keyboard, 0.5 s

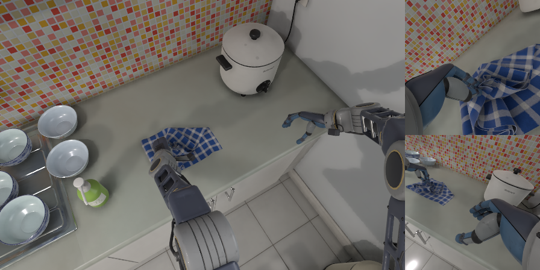R 298 743 415, -49 83 -27, -49 0 87, 57, tips 13 5 105, 18 74 105, 3 74 105, -10 75 102. L -130 862 415, 12 95 29, 48 20 -85, 1, tips 11 -31 104, 18 -43 106, 4 -45 106, -12 -44 103. Camera 1759, 0 88 48, 100 0 0

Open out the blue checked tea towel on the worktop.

L> z39 thumb 0 21 3 index 0 -16 0 middle 0 -13 -1 ring 2 -10 -2
